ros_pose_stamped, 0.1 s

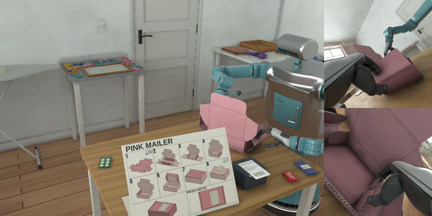R 626 -94 81, -6 -1 -100, 92 39 -6, 55, tips 15 11 124, 21 84 125, 4 79 124. L 577 187 79, 25 -69 -68, -36 58 -73, 40, tips 15 -19 124, 21 -74 125, 4 -74 125. Base. Camera 1643 997 801, -47 -78 -41, -86 51 1
right_pose: {position: {x: 0.6260, y: -0.0938, z: 0.0811}, orientation: {x: -0.550, y: -0.835, z: 0.022, w: 0.023}}
right_gripper: {position: 0.0554}
right_thumb: {thumb_x: 0.0146, thumb_y: 0.0110, thumb_z: 0.1239}
right_index: {index_x: 0.0211, index_y: 0.0838, index_z: 0.1254}
right_middle: {middle_x: 0.0044, middle_y: 0.0789, middle_z: 0.1240}
left_pose: {position: {x: 0.5767, y: 0.1868, z: 0.0794}, orientation: {x: -0.221, y: 0.889, z: -0.399, w: 0.039}}
left_gripper: {position: 0.0397}
left_thumb: {thumb_x: 0.0150, thumb_y: -0.0193, thumb_z: 0.1244}
left_index: {index_x: 0.0214, index_y: -0.0737, index_z: 0.1252}
left_middle: {middle_x: 0.0045, middle_y: -0.0742, middle_z: 0.1252}
base: {forward: 0.0000, left: 0.0000, turn_left: 0.000}

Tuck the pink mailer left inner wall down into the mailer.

right_pose: {position: {x: 0.6259, y: -0.0946, z: 0.0735}, orientation: {x: -0.550, y: -0.835, z: 0.026, w: 0.026}}
right_gripper: {position: 0.0593}
right_thumb: {thumb_x: 0.0150, thumb_y: 0.0094, thumb_z: 0.1241}
right_index: {index_x: 0.0210, index_y: 0.0839, index_z: 0.1254}
right_middle: {middle_x: 0.0042, middle_y: 0.0838, middle_z: 0.1255}
left_pose: {position: {x: 0.5851, y: 0.1772, z: 0.0778}, orientation: {x: -0.160, y: 0.896, z: -0.409, w: 0.072}}
left_gripper: {position: 0.0395}
left_thumb: {thumb_x: 0.0152, thumb_y: -0.0193, thumb_z: 0.1244}
left_index: {index_x: 0.0216, index_y: -0.0736, index_z: 0.1254}
base: {forward: -0.0001, left: 0.0000, turn_left: 0.000}
